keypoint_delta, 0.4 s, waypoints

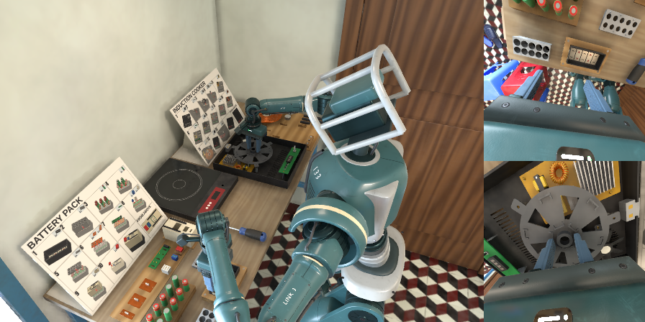R 11 988 1288, 0 100 0, -83 0 56, 37. L -103 886 587, 0 100 1, 40 -1 91, 80. Base. Camera 1856, -3 64 77, 100 4 0

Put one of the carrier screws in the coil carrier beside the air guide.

R552476516480499507518499496 L500500499502500501500501502 B500500500
